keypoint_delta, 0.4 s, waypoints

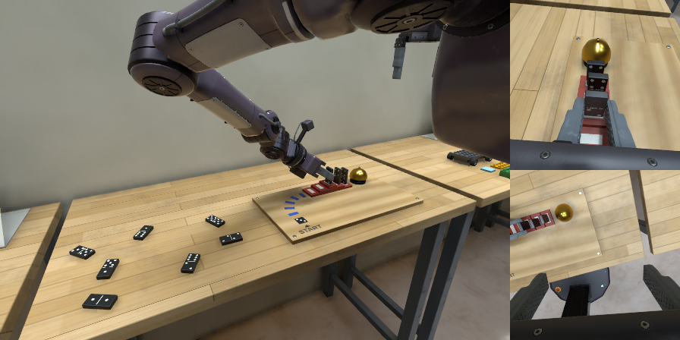R 418 42 740, 0 100 0, 98 0 22, 110. L 201 316 730, 75 57 33, 41 0 -91, 24. Base. Camera 379, -1 38 93, 100 2 0

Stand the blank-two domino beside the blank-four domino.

R500500500500500500500500500 L500500500508500485494499516 B500500500
